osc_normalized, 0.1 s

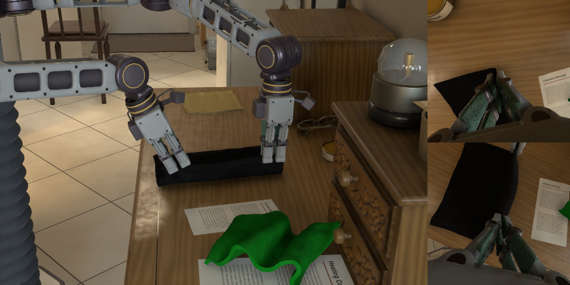R 563 289 67, 21 38 -90, 80 -59 -7, 4. L 688 471 60, 0 -1 -100, 80 -60 0, 4. Camera 1388 -531 627, -60 69 -41, 75 66 0

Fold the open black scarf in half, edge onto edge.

[-0.002, 0.001, 0.000, 0.000, 0.000, 0.000, 0.97, -0.006, 0.005, 0.003, 0.008, -0.006, 0.012, 0.96]
